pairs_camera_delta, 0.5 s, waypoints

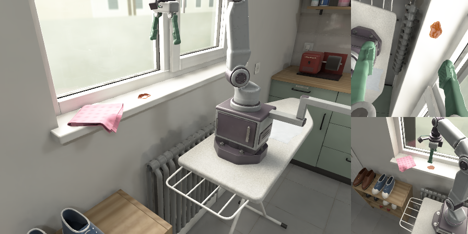R -39 -280 858, -4 89 45, -77 -32 55, 100. Camera 1490, 0 -90 -43

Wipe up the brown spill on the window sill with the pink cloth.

position x=-23 y=+107 z=-32 rotation rx=+16.0 ry=-18.9 rz=+19.0
